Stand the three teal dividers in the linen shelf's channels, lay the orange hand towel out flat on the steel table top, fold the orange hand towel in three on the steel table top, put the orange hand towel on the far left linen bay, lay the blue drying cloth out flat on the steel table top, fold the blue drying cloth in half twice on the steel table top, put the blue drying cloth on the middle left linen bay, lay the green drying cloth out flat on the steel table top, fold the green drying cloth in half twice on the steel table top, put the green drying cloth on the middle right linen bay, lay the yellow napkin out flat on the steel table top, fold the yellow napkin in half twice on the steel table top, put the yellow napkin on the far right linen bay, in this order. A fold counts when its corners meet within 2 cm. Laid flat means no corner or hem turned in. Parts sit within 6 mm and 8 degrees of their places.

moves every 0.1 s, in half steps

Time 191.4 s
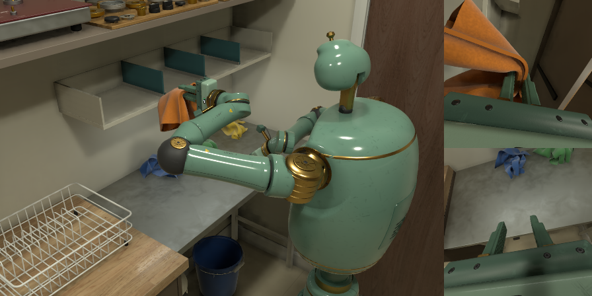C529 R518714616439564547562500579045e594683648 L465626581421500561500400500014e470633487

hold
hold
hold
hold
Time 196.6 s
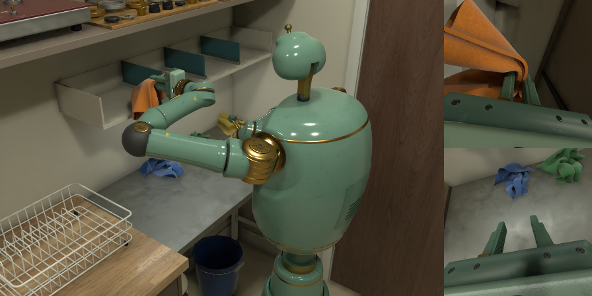C529 R493714638440564547562500579045e569683670 L440626604421500562500400500014e444633509

hold
hold
hold
hold
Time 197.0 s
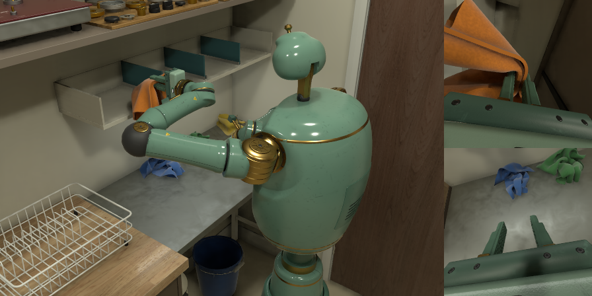C529 R493714638440564547562500579045e569683670 L440626604421500562500400500014e444633509

hold
L493494504
L484490510
L475486517
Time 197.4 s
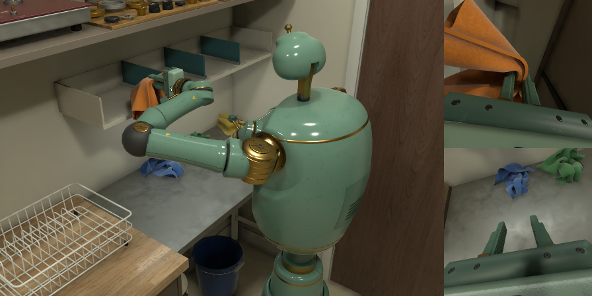C529 R493714638440564547562500579045e569683670 L438625605421500561500400500014e444633509

L469482522
L462480528
L458480529
L458488531
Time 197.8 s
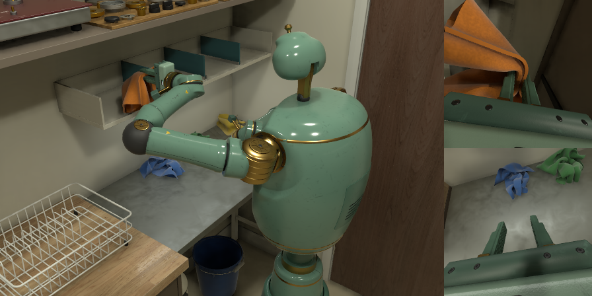C529 R493714638440564547562500579045e569683670 L429622611421500561500400500014e444632511

L458494531
L461498533e502496516
L461500535
L457498534
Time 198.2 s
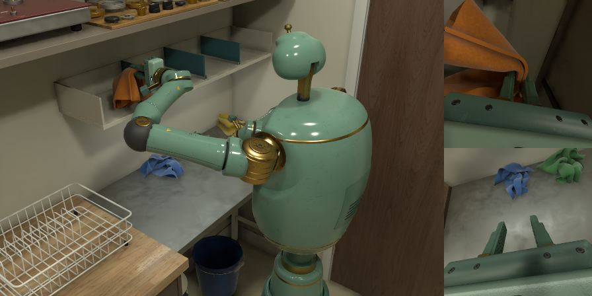C529 R493714638440564547562500579045e569683670 L420621618421500561500400500014e444632515

L455498534
L453498535
L454500537
L456500536
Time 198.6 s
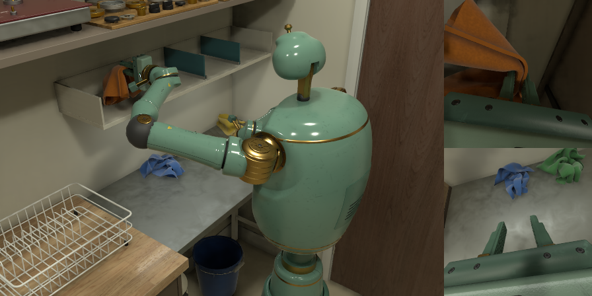C529 R493714638440564547562500579045e569683670 L410621626421500561500400500014e445633521

L458498536
L459498535e508494533
L461500533
L462498528
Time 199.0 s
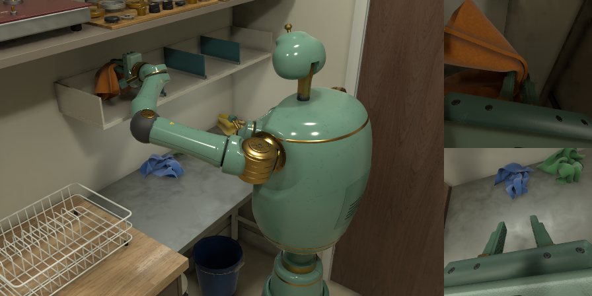C529 R493714638440564547562500579045e569683670 L400621633421500561500400500014e446632528

L466504527
L468518527
L471534522
L488544509497500497500
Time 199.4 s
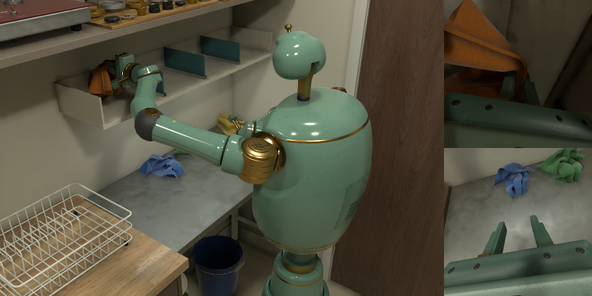C529 R493714638440564547562500579045e569683670 L393625639421500561500400500014e448635534

L507548494494500493500
L520548482494500491500
L527550477492500492500e489508474
L529548476491500490500e492504475
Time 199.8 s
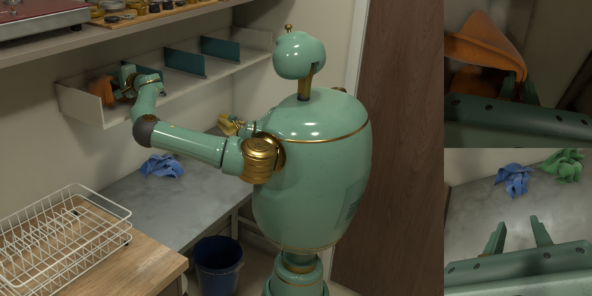C529 R493714638440564547562500579045e569683670 L396635636421507561495400505013e446638531

L529546476491500488500e492506477
L528542478491500490494e493506481
L526538481491500490494
L519528485494500491494
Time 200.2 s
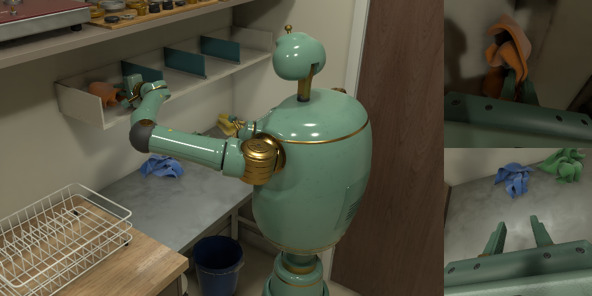C529 R493714638440564547562500579045e569684670 L402645632422517561487402511011e444640526

L514514488497500495500
L509508494497500497500
L504502499
hold
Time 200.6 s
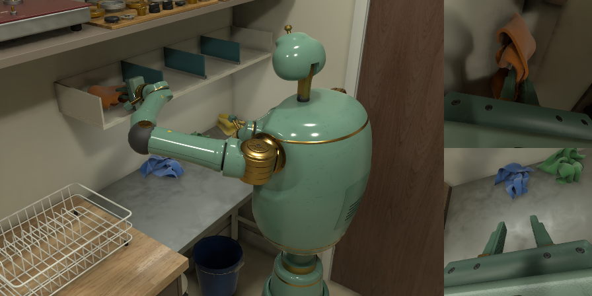C529 R493714638440564547562500579045e569684670 L404647630423521560484402513011e444640525

hold
hold
hold
hold
R502492500497502503500 L502492500
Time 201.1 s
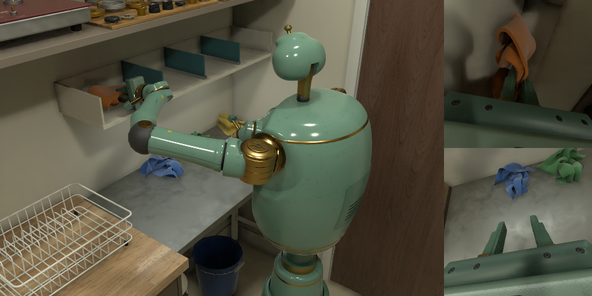C529 R493714638440564547562500579045e569684670 L403647631423521560484402513011e444640525

R502482500491502506504 L500484500500500502500
R500470500485504512500 L500476502503500503500
R500460502481506515500 L499472504503500503500
R500454502477508516500 L500468506503500505500
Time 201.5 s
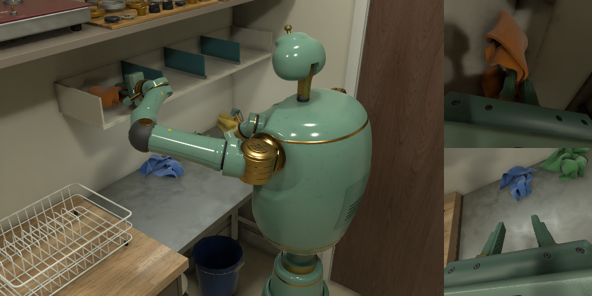C529 R493707638435564542564516575049e571682672 L403642631422518561486402511011e445638526

R499450502476508519500 L500466508505500505500
R497446503476508519500 L502466508505500505500
R497446503476508519500 L504466507504500507500
R497444503474508519500 L506468507504500507500
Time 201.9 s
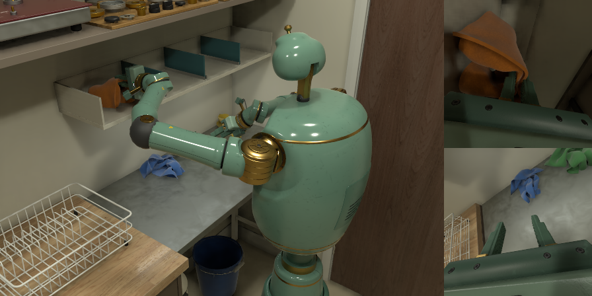C529 R492696639429562534565538566049e575678675 L403635633422512561491401508011e445637527

R496444501474508519500 L508468508505500505500
R496442501474508521500 L511466510505500505500e507482511
R495440503476508521504e517478510 L511466510503500505500e507482513
R495442505476508519500e518478508 L512466514503500505500
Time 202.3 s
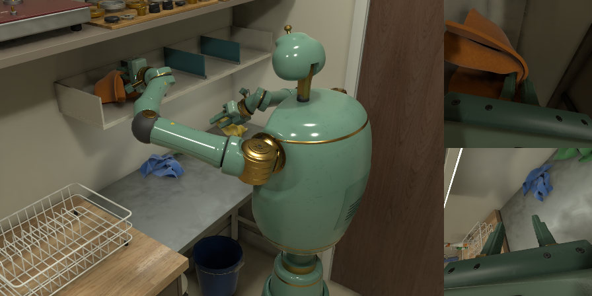C529 R491683640422557527561559552053e578674677 L405628636421508561494400505011e446634530

R494442508474508519500 L514466515506500507500
R494442508474508519500 L517472516506500507500
R494438510476508519500 L515474517503500505500
R494438508476508521500 L515482517503500505500
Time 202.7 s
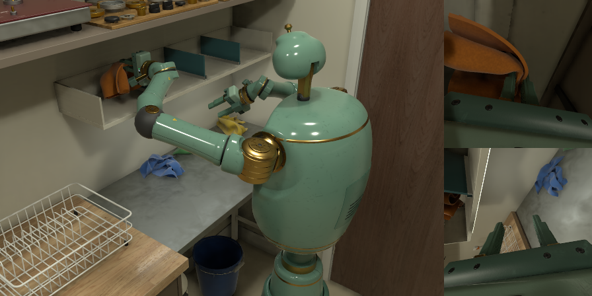C529 R490670642416550522555576535053e581670679 L408622639421503561498400502011e448632534

R493438506474508521500 L517488516503500505500
R492438508474508519500 L519494516503500503500
R490438511476508519504 L516498514
R488438511474508521500 L519500516
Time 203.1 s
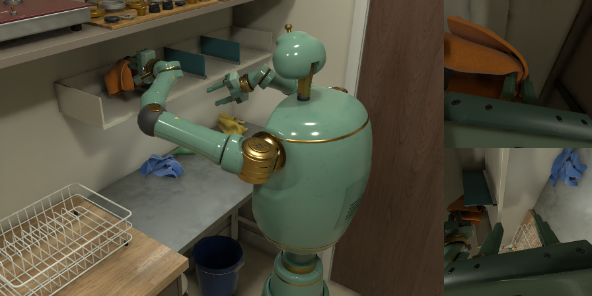C529 R488658644412543518546587519057e582667679 L411621643421500562500400500011e449632537

R486440512474508521500 L522498513
R488446511478506518500 L522498513
R490452511481506515500 L519500512
R494462508485506512500 L515500509
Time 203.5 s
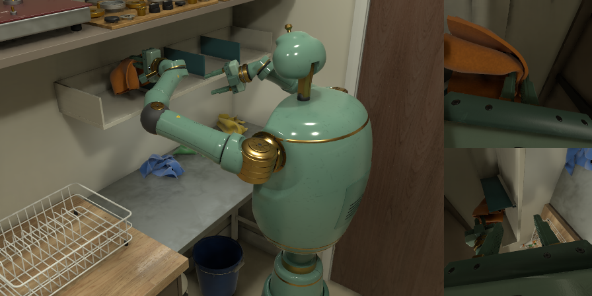C529 R485646647407533516534594499057e581665680 L416622646421500561500400500011e451632541

R495472505488504509503 L512498507
R499484502
R500494500499500502497
hold
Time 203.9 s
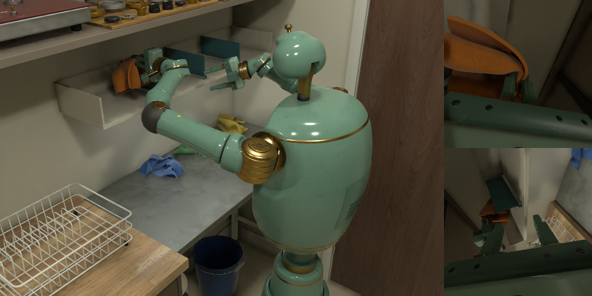C529 R484643647406531516530595494055e581665680 L417621647421500562500400500011e451632542

hold
R502500500
hold
hold
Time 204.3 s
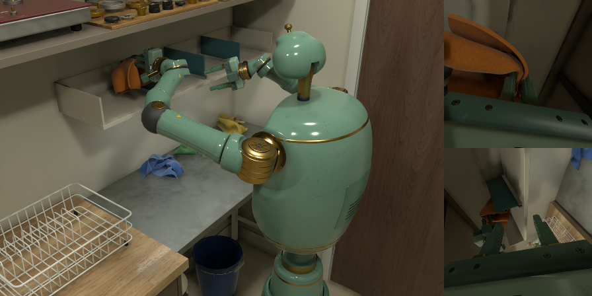C529 R484643647406531516530595494055e581665680 L417621647421500562500400500011e451632542

hold
hold
hold
hold
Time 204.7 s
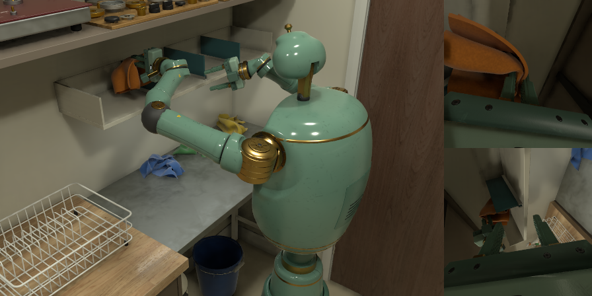C529 R484643647406531516530595494055e581665680 L417621647421500562500400500011e451632542

hold
hold
hold
hold
hold
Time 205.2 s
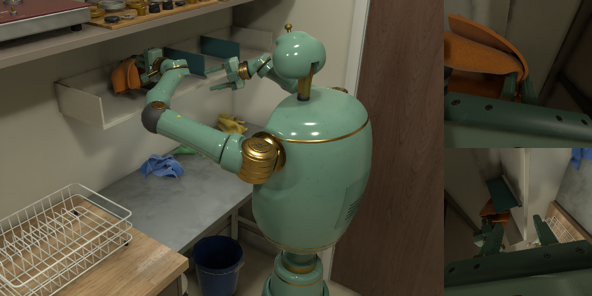C529 R484643647406531516530595494055e581665680 L417621647421500562500400500011e451632542

hold
hold
L502506501
L504514501
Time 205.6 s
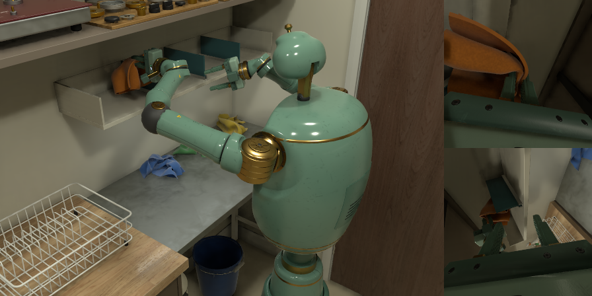C529 R484643647406531516530595494055e581665680 L417622647421500562500400500011e451633542

L508524500e498508500
L508530498e498508499
L504532491
L502532485
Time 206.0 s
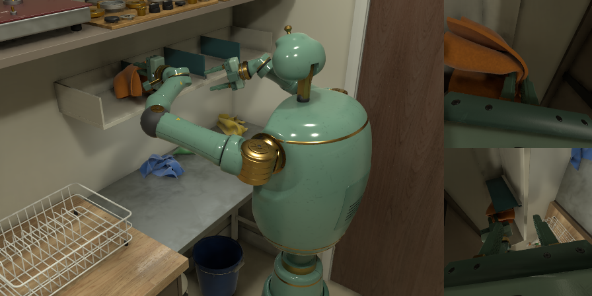C529 R484643647406531516530595494055e580665680 L418629646421500561500400500011e450635541

L498530478
L496532470
L497528466
L495528464500500498500
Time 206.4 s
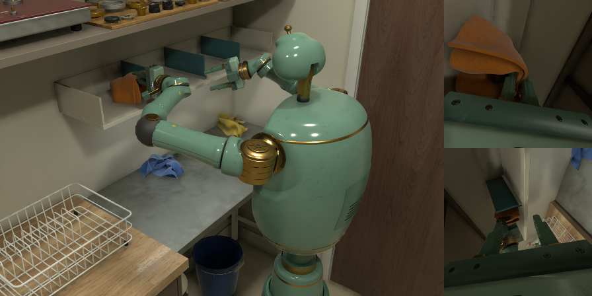C529 R484643647406531516530595494055e580665680 L418636640421500562500400500011e447639536

L495528466497500497500
L497528466495500495500
L499526465497500495500
L497524464497500495500
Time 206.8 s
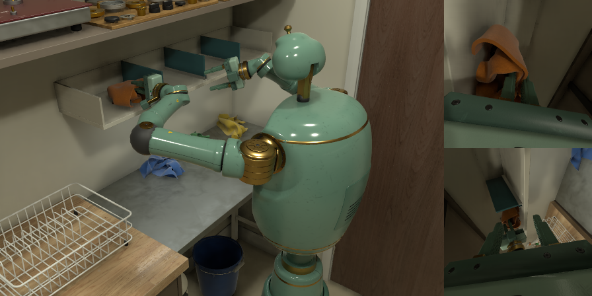C529 R484643647406531516530595494055e580665680 L417642632422504562497400503011e445642528

L494524462497498495500
L496524460497498495500e493502463
L496520460497500497500
L498516461498500499500
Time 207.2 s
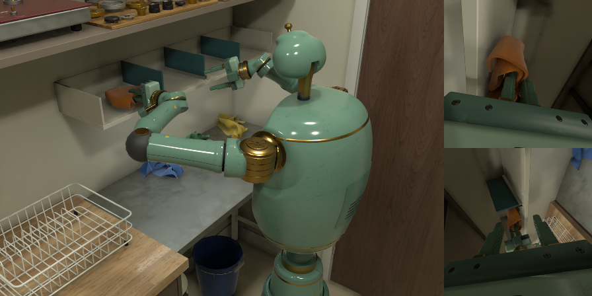C529 R485643647406531516530595494055e581665680 L416647624421508561494400505011e443643520

L498518461498500499500
L496516462
L496516460
L498514459
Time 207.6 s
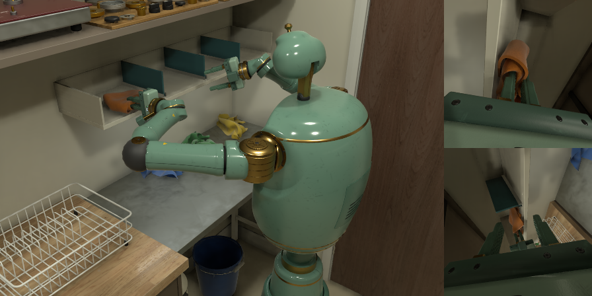C529 R484643647406531516530595494055e581665680 L416651615422509561493400506011e442646512

L498512459
L496512460
L494512462
L495510466
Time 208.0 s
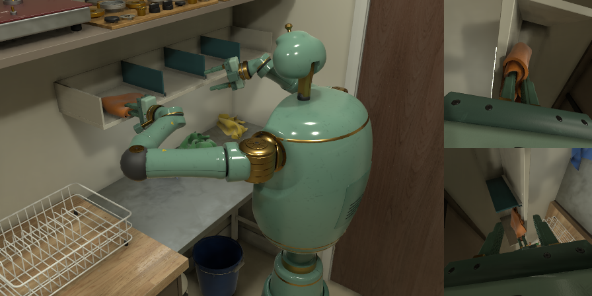C529 R485643647406531516530595494055e581665680 L415653607422508562494400505011e442648503

L497508472e501496473
L497506480
L498506490
hold
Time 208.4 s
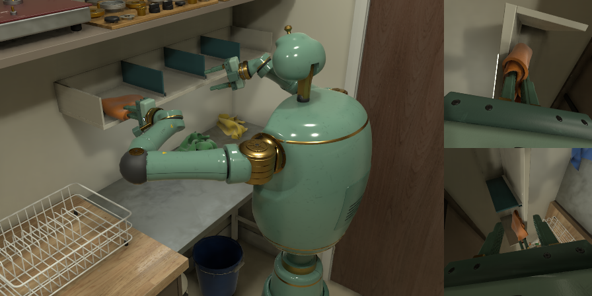C529 R485643647406531516530595495055e580665680 L415653603422508562494400505011e443647499

hold
R494502493 L498498500
R488504486 L498494500
R482508478 L500488500
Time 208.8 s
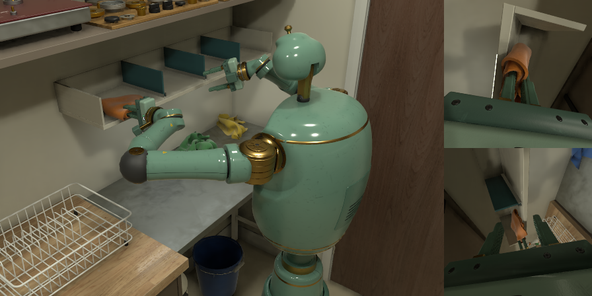C529 R483643646406531516530595494055e579665679 L415652603421508561494400506011e443647499

R478510472 L502480500
R475508467 L504478501
R474508463 L506480500
R472512462 L506482500
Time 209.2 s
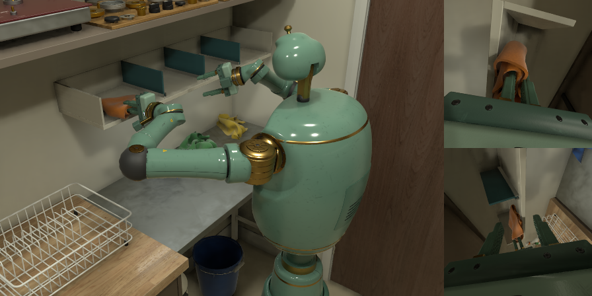C529 R477646638406531516530595495055e570666677 L415648604421509561493400506011e443645499

R470514464 L504484501
R471514466 L504488501
R472514464 L506492500
R470514464501504506500 L507498502
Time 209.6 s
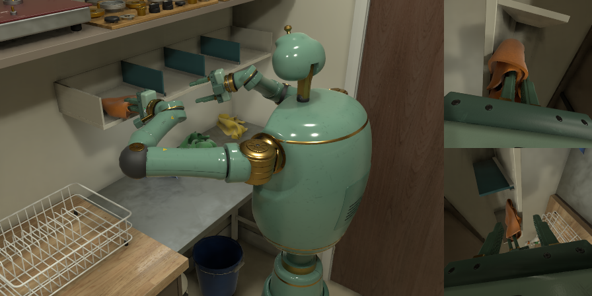C529 R471649631406531516530595495055e560668673 L416646604421509561493400506011e443644500

R469512467503508512500 L507502502
R469514469503508514500 L507506502
R470514471503508514500 L507510502
R470514473503510512500 L507514502
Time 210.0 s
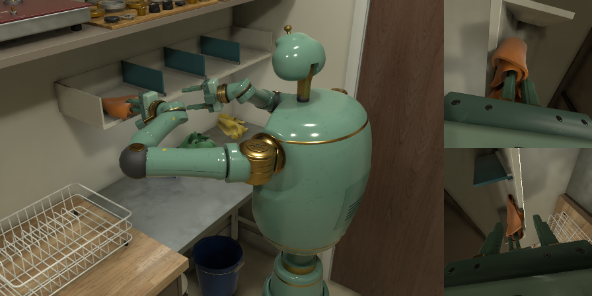C529 R464652624405521523520598495055e552674666 L417648605421509561493400506011e442645501

R470514473503508512500 L509516502
R472514472503508512500 L509520502
R477512475503506512500 L507520502
R481508482504506509500 L504516501
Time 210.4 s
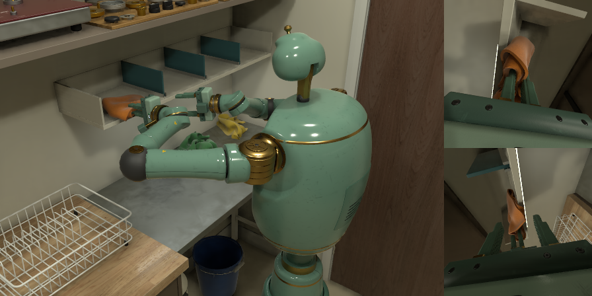C529 R458655618405512529512599496055e545678659 L419652605421509561493400506011e442647502

R486506487501504506500 L504512501
L504508501
R500500498500500502500
hold
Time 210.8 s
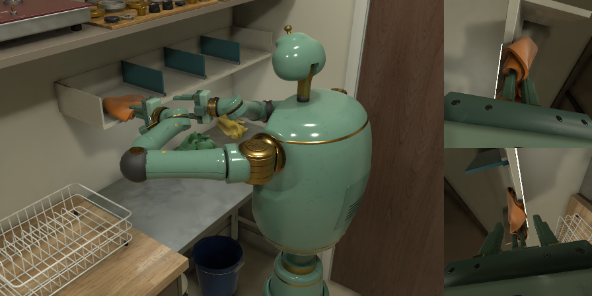C529 R456656617405510530510599497055e544679656 L419654605421509561493400506011e442648502

hold
hold
hold
R494500501500498500505
R486502503
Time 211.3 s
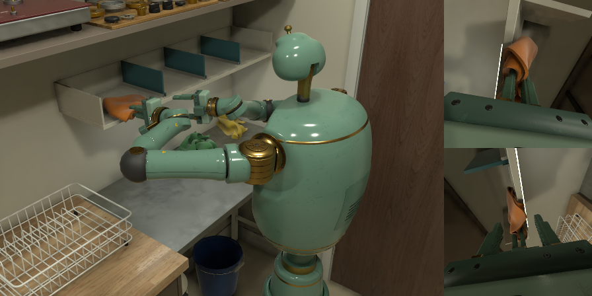C529 R455656617405510530510599497060e544679657 L419654605421509561493400506011e442648502

R475504506500496500500
R467506506500492502504
R461506508500492502500
R459504508500492502504
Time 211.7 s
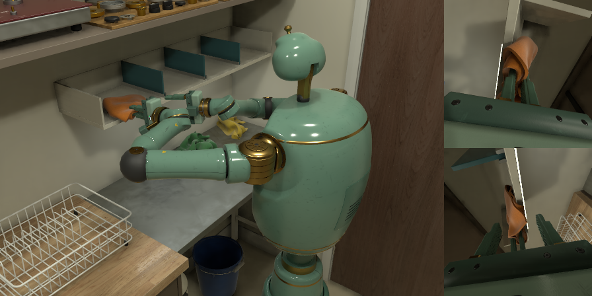C529 R447657619404509525509600497068e544676658 L419654605421509561493400506011e442648502

R458506507500490500500
R458504507500490500500
R457502509
R457502509
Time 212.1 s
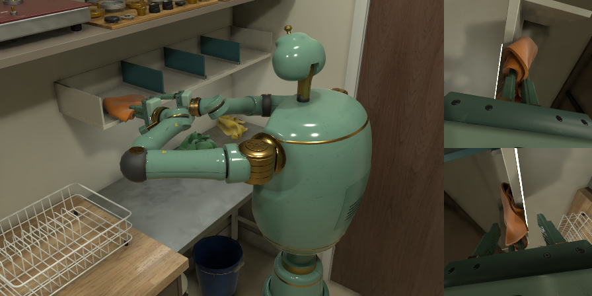C529 R438658621403509521509600498068e542673658 L419654605421509561493400506011e442648502

R459502508
R463502509
R473500507
R483498504
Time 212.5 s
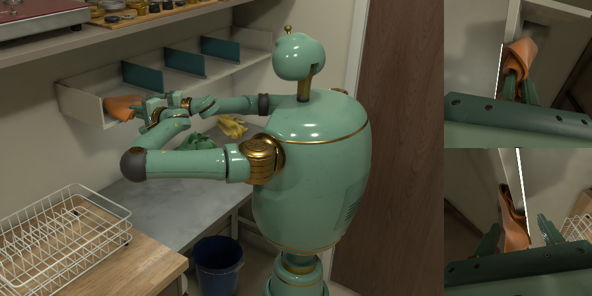C529 R431659622403509521509600498068e539671655 L419654605421509561493400506011e442648502

R492498502
hold
hold
R500498500500500502486
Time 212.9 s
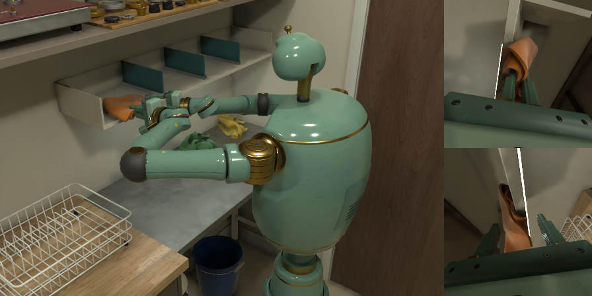C529 R430659622403509520509600498066e538671655 L419654605421509561493400506011e442648502

R500498500500500500473
R500498500500500500500
R500496498500500500490
R500496498500500500490
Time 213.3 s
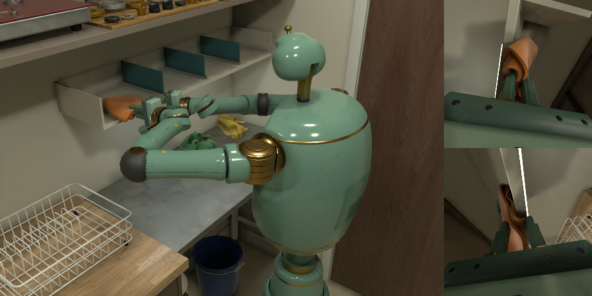C529 R430658622403509520509600498031e538671655 L419654605421509561493400506011e442648502

R500494500500500500490
R502496500500500500490
R502496500500500500490
R500496500500500500490
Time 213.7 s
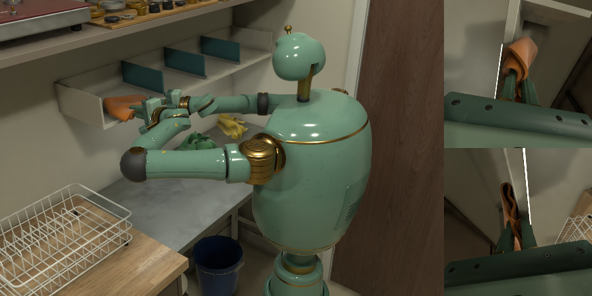C529 R430657622402509520508600498013e538670655 L419654605421509561493400506011e442648502

R500498500500500500493
R500498500500500500493
R500500500500500500495
R502500500500500500495e502492501
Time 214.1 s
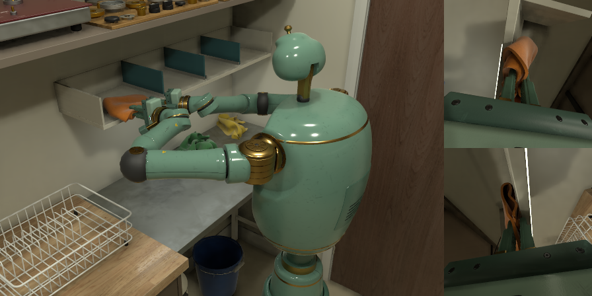C529 R430657622402508520508600498009e538670655 L419654605421509561493400506011e442648502

R502502500500500500495
hold
hold
hold
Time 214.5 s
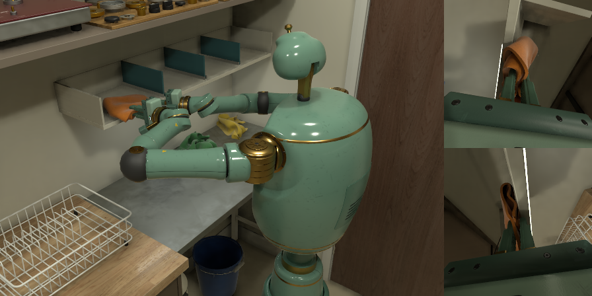C529 R430657622402508520508600498009e538669655 L419654605421509561493400506011e442648502

R500490500500502498500 L500492500500500498500
R500482500499502496500 L500484498497500497500
R500474500500504494500 L498474499497500495500
R500466502500506494500 L496468499497500495500
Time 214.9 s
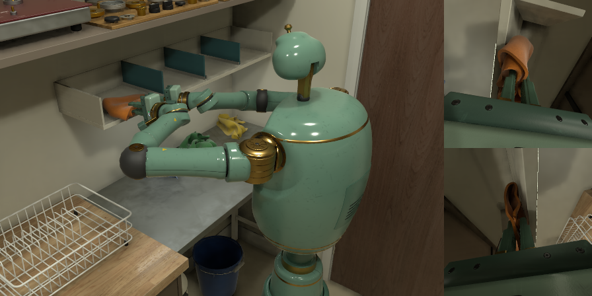C529 R429653623403511523511599498009e537667655 L419650605422512561490401507011e442645502

R499460502498506492500 L493464498495500495500
R496454501498506490500 L491460496494500493500
R496452499498508490500e489478490 L490460494494500493500e504466493
R494452501498508492500e479462483 L490458494494502493500
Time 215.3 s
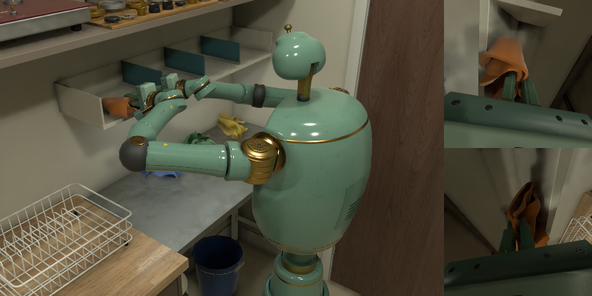C529 R428644623405518527517598495009e533660652 L417642604423518561486402511011e443640501

R491454498498508492500e480454480 L488458495494502493500
R491452498496508491500 L486456493494502493500
R491454498496508491500 L485458491494502493500
R487456497498508492500 L482460494494504493500
